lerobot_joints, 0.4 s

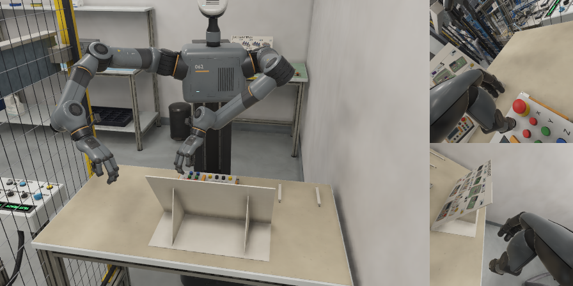R joints 91 82 -121 69 -17 49 99, 622 -401 267, 0 0 -100, 66 75 0, 51, tips 16 13 124, 27 81 125, 6 81 125, -13 40 66. L joints 97 24 -118 121 23 -52 112, 370 -140 133, 0 0 -100, -76 65 0, 56, tips 17 -11 123, 27 -83 124, 6 -83 125, -13 -40 66. Torso joints 760. Camera 1590 -120 863, -89 7 -45, 8 100 0
{"right_j1.pos": 90.7, "right_j2.pos": 82.1, "right_j3.pos": -121.0, "right_j4.pos": 68.6, "right_j5.pos": -16.7, "right_j6.pos": 49.3, "right_j7.pos": 98.8, "right_grip.pos": 54, "right_thumb_x.pos": 16.5, "right_thumb_y.pos": 13.1, "right_thumb_z.pos": 123.7, "right_index_x.pos": 26.6, "right_index_y.pos": 80.7, "right_index_z.pos": 124.7, "right_middle_x.pos": 5.6, "right_middle_y.pos": 81.1, "right_middle_z.pos": 124.8, "right_ring_x.pos": -13.1, "right_ring_y.pos": 40.0, "right_ring_z.pos": 66.4, "left_j1.pos": 97.4, "left_j2.pos": 23.8, "left_j3.pos": -118.1, "left_j4.pos": 121.0, "left_j5.pos": 23.3, "left_j6.pos": -51.7, "left_j7.pos": 112.5, "left_grip.pos": 58, "left_thumb_x.pos": 17.0, "left_thumb_y.pos": -10.9, "left_thumb_z.pos": 123.4, "left_index_x.pos": 26.8, "left_index_y.pos": -82.7, "left_index_z.pos": 124.4, "left_middle_x.pos": 5.6, "left_middle_y.pos": -83.2, "left_middle_z.pos": 124.7, "left_ring_x.pos": -13.1, "left_ring_y.pos": -40.4, "left_ring_z.pos": 66.2, "t1.pos": 760.0}

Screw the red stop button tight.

{"right_j1.pos": 90.9, "right_j2.pos": 82.3, "right_j3.pos": -121.0, "right_j4.pos": 68.7, "right_j5.pos": -16.8, "right_j6.pos": 49.4, "right_j7.pos": 99.0, "right_grip.pos": 54, "right_thumb_x.pos": 16.6, "right_thumb_y.pos": 13.6, "right_thumb_z.pos": 123.7, "right_index_x.pos": 26.4, "right_index_y.pos": 80.1, "right_index_z.pos": 124.7, "right_middle_x.pos": 5.6, "right_middle_y.pos": 81.3, "right_middle_z.pos": 124.8, "right_ring_x.pos": -13.1, "right_ring_y.pos": 40.0, "right_ring_z.pos": 66.4, "left_j1.pos": 99.4, "left_j2.pos": 36.0, "left_j3.pos": -120.6, "left_j4.pos": 130.8, "left_j5.pos": 22.0, "left_j6.pos": -54.8, "left_j7.pos": 115.7, "left_grip.pos": 69, "left_thumb_x.pos": 17.0, "left_thumb_y.pos": -4.3, "left_thumb_z.pos": 123.4, "left_index_x.pos": 27.5, "left_index_y.pos": -89.4, "left_index_z.pos": 124.4, "left_middle_x.pos": 5.6, "left_middle_y.pos": -89.7, "left_middle_z.pos": 124.7, "left_ring_x.pos": -13.3, "left_ring_y.pos": -40.2, "left_ring_z.pos": 65.7, "t1.pos": 758.4}
